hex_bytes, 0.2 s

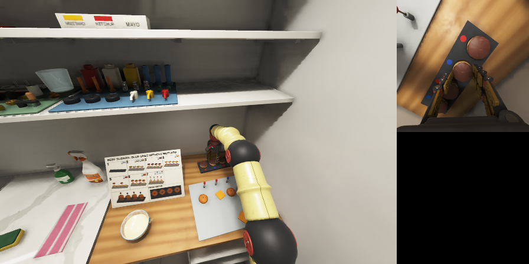R 114 761 710, 0 100 0, -78 0 63, 52. Base. Camera 807, 0 57 82, 100 0 0

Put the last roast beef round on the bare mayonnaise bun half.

8077FF7FF800800800853800800800
